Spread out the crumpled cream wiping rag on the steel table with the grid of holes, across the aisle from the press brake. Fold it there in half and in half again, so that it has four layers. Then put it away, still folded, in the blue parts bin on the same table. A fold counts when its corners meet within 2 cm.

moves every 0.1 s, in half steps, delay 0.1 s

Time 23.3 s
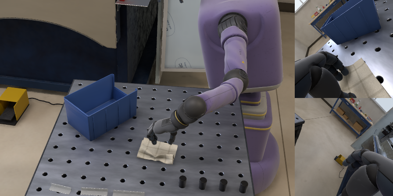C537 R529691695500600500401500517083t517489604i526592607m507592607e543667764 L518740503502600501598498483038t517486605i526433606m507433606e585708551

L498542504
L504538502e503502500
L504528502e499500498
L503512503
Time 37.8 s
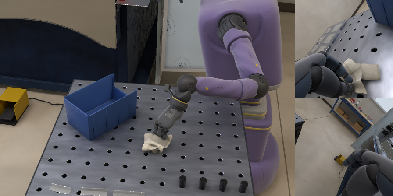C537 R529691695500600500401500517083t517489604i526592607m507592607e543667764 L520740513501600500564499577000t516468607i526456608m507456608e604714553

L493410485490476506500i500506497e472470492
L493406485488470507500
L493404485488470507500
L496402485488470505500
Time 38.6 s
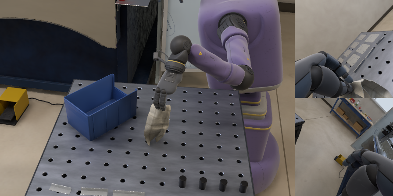C537 R529691695500600500401500517083t517489604i526592607m507592607e543667764 L516701506495599484530517594000t516468607i526456608m507456608e588702551

L503484500497494500500
hold
hold
L503496503t501490497
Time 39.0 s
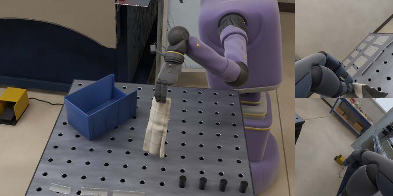C537 R530691695500600500401500517083t517489604i526592607m507592607e543667764 L516695505496598481524519595000t516468607i526456608m507456608e584699551

hold
hold
hold
hold
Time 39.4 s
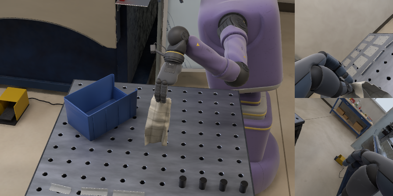C537 R530691695500600500401500517083t517489604i526592607m507592607e543667764 L516695505496598481524519595000t516468607i526456608m507456608e584699551

hold
hold
hold
hold
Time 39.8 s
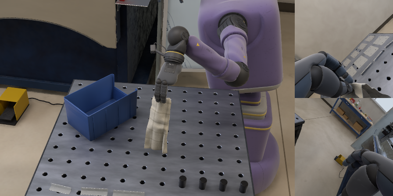C537 R529691695500600500401500517083t517489604i526592607m507592607e543667764 L516695505496598481524519595000t516468607i526456608m507456608e584699551

hold
hold
hold
hold
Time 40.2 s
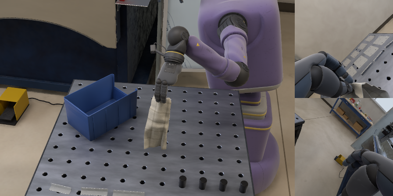C537 R529691695500600500401500517083t517489604i526592607m507592607e543667764 L516695505496598481524519595000t516468607i526456608m507456608e584699551

hold
hold
hold
hold
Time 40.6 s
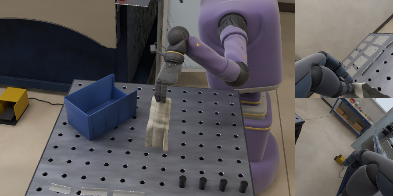C537 R529691695500600500401500517083t517489604i526592607m507592607e543667764 L516695505496598481524519595000t516468607i526456608m507456608e584699551

hold
hold
hold
hold
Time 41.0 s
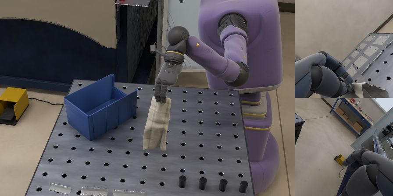C537 R529691695500600500401500517083t517489604i526592607m507592607e543667764 L516695505496598481524519595000t516468607i526456608m507456608e584699551

hold
hold
hold
hold
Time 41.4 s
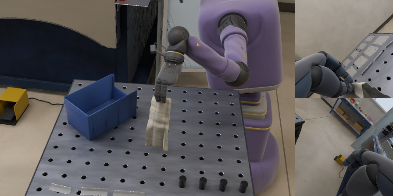C537 R529691695500600500401500517083t517489604i526592607m507592607e543667764 L516695505496598481524519595000t516468607i526456608m507456608e584699551

hold
hold
hold
hold
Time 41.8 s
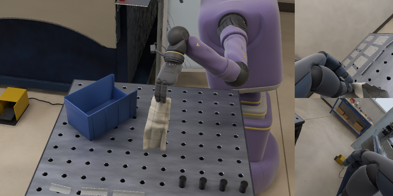C537 R529691695500600500401500517083t517489604i526592607m507592607e543667764 L516695505496598481524519595000t516468607i526456608m507456608e584699551

hold
hold
hold
L507496499500502500500
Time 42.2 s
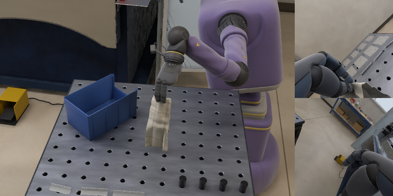C537 R529691695500600500401500517083t517489604i526592607m507592607e543667764 L516695505496598481524519595000t516468607i526456608m507456608e584699551

L530498483503516500500
L554502465504530499500e539522496
L568502456506536498500e543522498
L567502459506536498500e534518500
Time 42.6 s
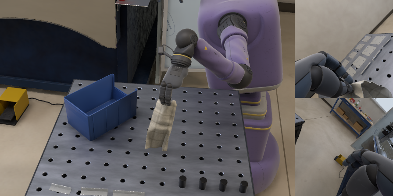C537 R529691695500600500401500517083t517489604i526592607m507592607e543667764 L522695501494599484535517592000t516468607i526456608m507456608e589702551

R501498502 L564502462506536498500e524514501
L561506467506534498500
L554514486503524497500
L545524507502514499500
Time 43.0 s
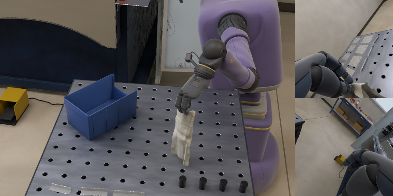C537 R529691695500600500401500517083t517489604i526592607m507592607e543667764 L536697493493599491558511580000t516468607i526456608m507456608e595705551

L534534529500508500500
L526540546
L519544554
L516544557502500499500
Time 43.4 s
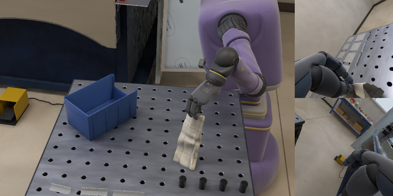C537 R529691695500600500401500517083t517489604i526592607m507592607e543667764 L543705498493599492564511576000t516468607i526456608m507456608e604714553

L515544558
L513544559
L513546559e539536525
L513546559
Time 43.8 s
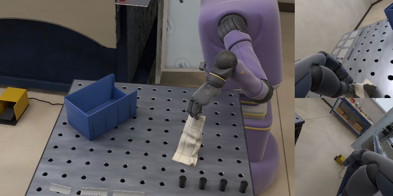C537 R529691695500600500401500517083t517489604i526592607m507592607e543667764 L546715510494599492564510576000t516468607i526456608m507456608e612724557

L512546558
L511548556
L509550555
L509550555
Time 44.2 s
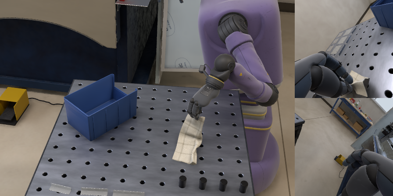C537 R529691695500600500401500517083t517489604i526592607m507592607e543667764 L548726523493599492564511576000t516468607i526456608m507456608e621732564

L510550552502498499500
L508548550
L506544547504494499500
L505542543506490498500
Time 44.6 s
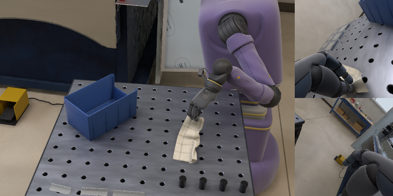C537 R529691695500600500401500517083t517489604i526592607m507592607e543667764 L550738534494600492563510577000t516468607i526456608m507456608e626739572

L504540539505488496500
L502538537505488496500
L502522524
hold
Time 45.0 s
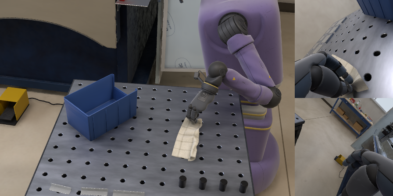C537 R529691695500600500401500517083t517489604i526592607m507592607e543667764 L550747543497600495557506582000t516468607i526456608m507456608e628743576

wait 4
L503498500
hold
hold
hold
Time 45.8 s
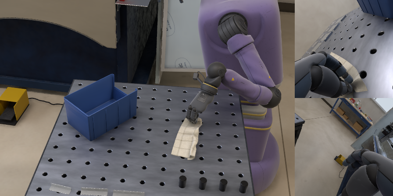C537 R529691695500600500401500517083t517489604i526592607m507592607e543667764 L550749544497600496556505582000t516468607i526456608m507456608e629744577

Lt501492498i500504498m500502499
Lt501502500i500493500m500493500
Lt500514499i500484499m500484500
Lt500517499i500481499m500481499
Lt500515499i500485499
Lm500492499
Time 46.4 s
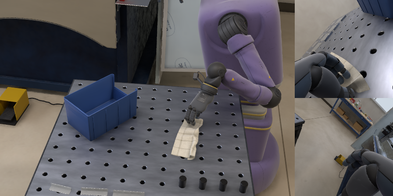C537 R529691695500600500401500517083t517489604i526592607m507592607e543667764 L550749544497600496556505582025t517480606i526440607m507440607e629744577

hold
hold
hold
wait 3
L504486502
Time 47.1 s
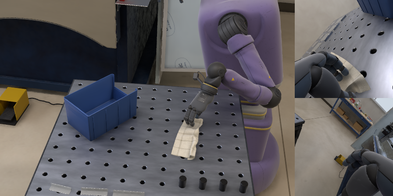C537 R529691695500600500401500517083t517489604i526592607m507592607e543667764 L550749544497600496556505582035t517485606i526434606m507434606e629744577

L507464505
L514450504502498499500e492478475
L523448499507496496500e503460469
L536448490512492493500e516438466
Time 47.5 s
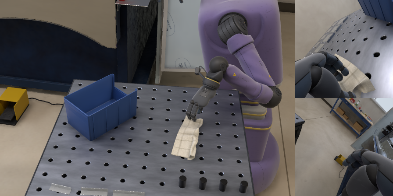C537 R529691695500600500401500517083t517489604i526592607m507592607e543667764 L552741544498600497555504583035t517485606i526434606m507434606e628741574

L551448483518488487500e525426468
L560450478522484486500e526426475
L562448477524484488500e524432482
L547458481518488490500e515450487
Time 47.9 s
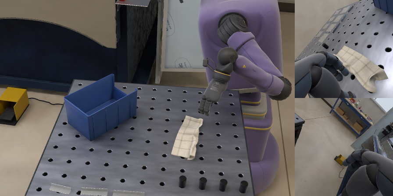C537 R530691695500600500401500517083t517489604i526592607m507592607e543667764 L563731541505599512546487588035t517485606i526434606m507434606e633727568

L524478491e501474492
L507494499e497494497
L503498503500500500500e496498498
Le499496498
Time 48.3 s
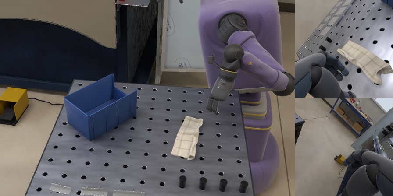C537 R529691695500600500401500517083t517489604i526592607m507592607e543667764 L567727539508598518543481588035t517485606i526434606m507434606e635721567

hold
hold
L468512487494498502500t500505500i500496500m500496500
L434528474488496505500
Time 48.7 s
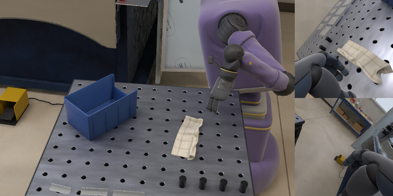C537 R529691695500600500401500517083t517489604i526592607m507592607e543667764 L567727539508598517542481589035t517485606i526434606m507434606e635720567

L420534470487496506500
L422534469487496506500i500498500m500498500
L423532471485496507500
L426534471485494507500
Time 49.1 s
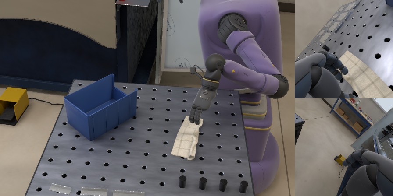C537 R529691695500600500401500517083t517489604i526592607m507592607e543667764 L549735531504600508540491591044t517490606i526430606m507430606e627720562

L441536476490496506500
L459540485491498505500
L481542493e493502498
L496540498e501502502
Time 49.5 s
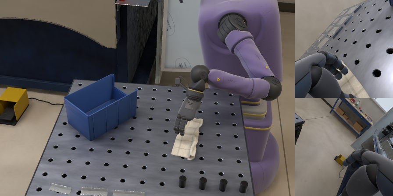C537 R529691695500600500401500517083t517489604i526592607m507592607e543667764 L537745526501600500539500592044t517490606i526430606m507430606e619720558

L503534500e505504503
L501524502
L501512502
hold
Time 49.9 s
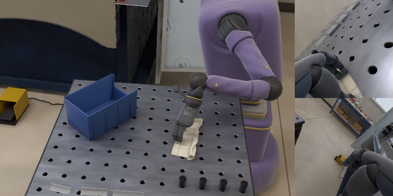C537 R530691695500600500401500517083t517489604i526592607m507592607e543667764 L537751526500600499538501592044t516490606i526430606m507430606e620721559

hold
L490502503
L477500504
L466500503
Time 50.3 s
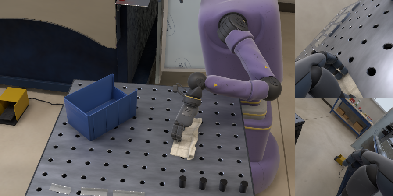C537 R530691695500600500401500517083t517489604i526592607m507592607e543667764 L535751526500600499539501592044t516490606i526430606m507430606e619720559

L461500504t501499500
L459498503i500499501m500499501
L456498500
L456498498
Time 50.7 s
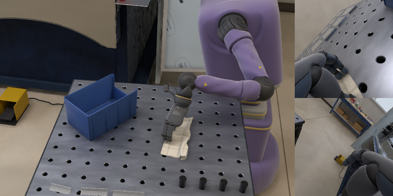C537 R529691695500600500401500517083t517489604i526592607m507592607e543667764 L526751526500600500539500592044t517490606i526430607m507430607e612719556

L458500493
L457498489e453474487
L457498486
L459500482
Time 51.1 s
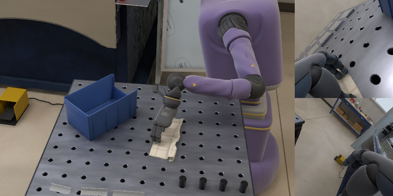C537 R529691695500600500401500517083t517489604i526592607m507592607e543667764 L516751524500600500539500592044t517489606i526430607m507430607e602715553

L458498481500498500500
L458498481m500500499
L460498481i500499500
L475498489
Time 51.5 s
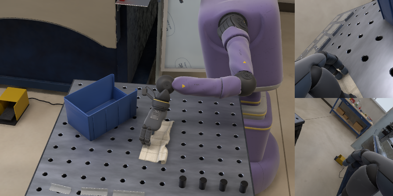C537 R529691695500600500401500517083t517489604i526592607m507592607e543667764 L507751519500600499538500592044t517489606i526430607m507430607e593710551

Li500499500
hold
hold
hold
L504492502t500499500i500500501m500501500
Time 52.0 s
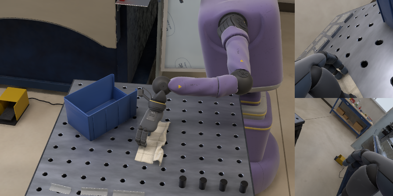C537 R529691695500600500401500517083t517489604i526592607m507592607e543667764 L504751518500600500538500592044t517489606i526430606m507430606e589708551

L504470502t500495500i500505500m500505500
L508446504
L531438508506500498500t500495500i500505500m500505500
L553440510512498495500t500496500i500505500m500505500
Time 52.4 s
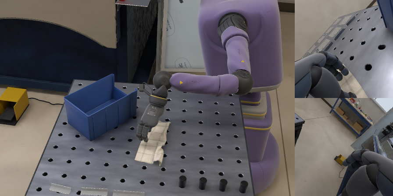C537 R529691695500600500401500517083t517489604i526592607m507592607e543667764 L506744519500600500538500593036t517485606i526434606m507434606e589709551

L571442513516496494500t500496500i500504500m500504500e530512501
L584444516518496493500t500498500i500501500m500501500e537514503
L589446516516498491500t500495499i500503499m500501500e532516504
L583448514516498491500t500499500i500501500e527510504
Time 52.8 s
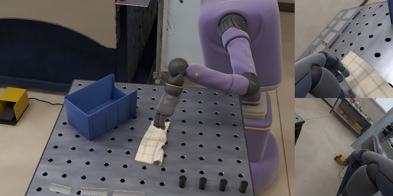C537 R529691695500600500401500517083t517489604i526592607m507592607e543667764 L522732522504599512535487593029t517482606i526438606m507438606e597712552

L552468509510498494500t500496499i500504499m500502500
Lt499501500i500500501m500500501
hold
Li500499500m500499500
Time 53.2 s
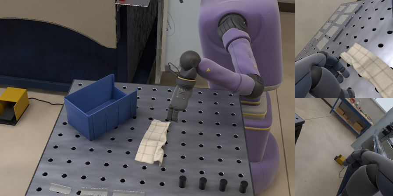C537 R529691695500600500401500517083t517489604i526592607m507592607e543667764 L530727523507598518533480592025t517479605i526439607m507439607e601714552

L499500498500498500500t500500501i500501499m500501499
L478512474494494502500i500501500m500501500
L456526448488490505500t500499500
L447532437487488506500
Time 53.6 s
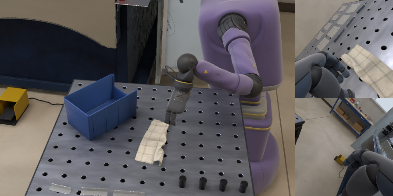C537 R530691695500600500401500517083t517489604i526592607m507592607e543667764 L527729519506599516531483594025t517480606i526440606m507440606e599713552

L445532434485488504500
L445532434484488506500
L446532438484488506500
L456536448487490506500
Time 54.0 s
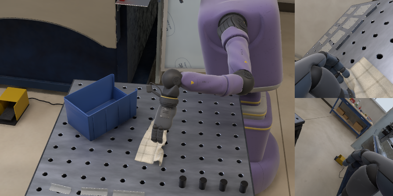C537 R529691695500600500401500517083t517489604i526592607m507592607e543667764 L515738504502600506523494597024t517480606i526440607m507440607e590709551

L469538463491492505500
L486542480
L496542495
L501534502498500501500
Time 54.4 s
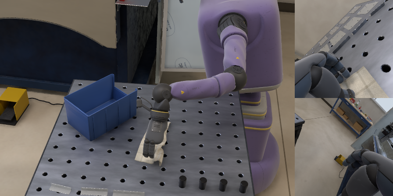C537 R529691695500600500401500517083t517489604i526592607m507592607e543667764 L509747497500600501519499598024t517480606i526440607m507440607e583704551

L501524502
L504512502
hold
Lm500499500
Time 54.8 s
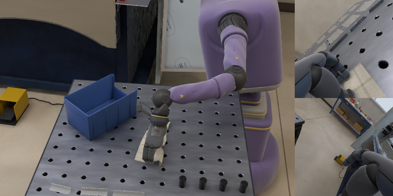C537 R530691695500600500401500517083t517489604i526592607m507592607e543667764 L508751497499600500519501598024t517480606i526440606m507440606e583705551

hold
L504504502t500495500i500505500m500504500
Li500504500
L504502502i500504500m500504500
L505500503t500496500i500504501m500504501
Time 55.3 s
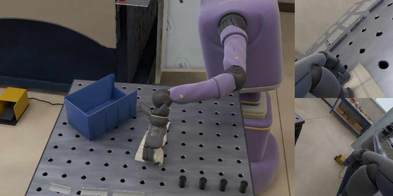C537 R529691695500600500401500517083t517489604i526592607m507592607e543667764 L508751497500600500519500598016t517476606i526444606m507444606e583705551

Lt500496500
Lt500496500i500504500m500504500
L504500502t500496500i500505500m500505500
Lt500496500i500505500m500505500
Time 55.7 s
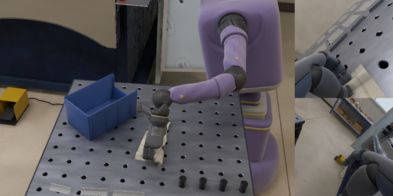C537 R529691695500600500401500517083t517489604i526592607m507592607e543667764 L508751497500600500519500598007t517472606i526449606m507449606e583705551

L503498503t500496500
Lt500495500i500504501m500504501
Lt500495500i500504501m500504501
L504498502t500495500i500504500m500504500
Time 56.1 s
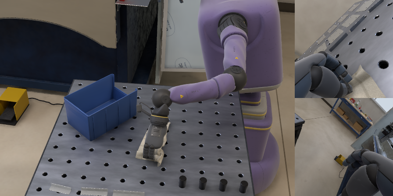C537 R529691695500600500401500517083t517489604i526592607m507592607e543667764 L508751497500600500519500598000t517468606i526454607m507454607e583705551

Lt500493500i500505500m500505500
L505496503t500494498i500503498m500502499
L508472509t501490496i500506497m500504498
L510446518t501488497i500508497m500507498e509496498
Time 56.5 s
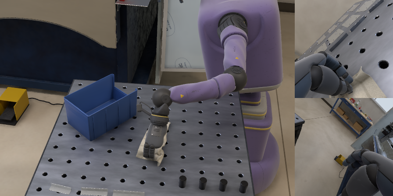C537 R529691695500600500401500517083t517489604i526592607m507592607e543667764 L509750497500600500519500598000t517468607i526456608m507456608e583705551

L511430522m500506498
L514426522
L513422525500502500500
L518418527497504500500
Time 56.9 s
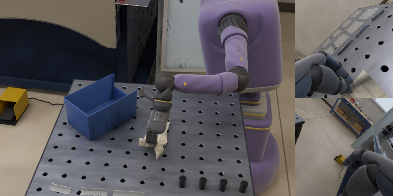C537 R529691695500600500401500517083t517489604i526592607m507592607e543667764 L511736502500600500519500598000t517468608i526456608m507456608e586705551

L520414530497506500500
L521412532497506500500
L524414532497508500500
L530418530497510500500
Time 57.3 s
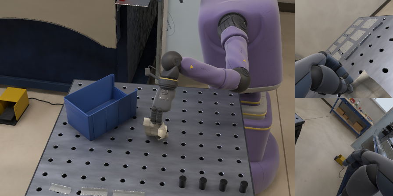C537 R529691695500600500401500517083t517489604i526592607m507592607e543667764 L514718508499600498523502597000t517467608i526456608m507456608e587706551

L537424526496516501500e509494498
L543430526496520501500
L547434525498522501500
L545438522498522501500
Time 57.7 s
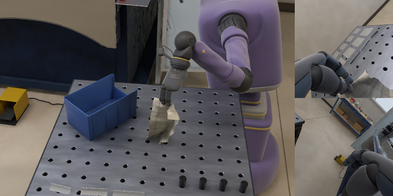C537 R530691695500600500401500517083t517489604i526592607m507592607e543667764 L522702514498600496535505594000t517467608i526456608m507456608e589706551

L527460514499514498500
hold
hold
hold
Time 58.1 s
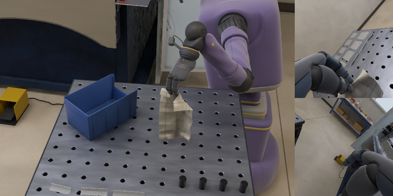C537 R529691695500600500401500517083t517489604i526592607m507592607e543667764 L527696516498600496542505590000t517467608i526456608m507456608e589706551

hold
hold
hold
hold
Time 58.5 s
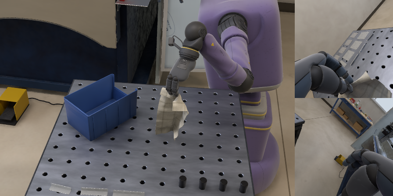C537 R529691695500600500401500517083t517489604i526592607m507592607e543667764 L527696516498600496542505591000t517467608i526456608m507456608e589706551

L504496502
hold
hold
hold
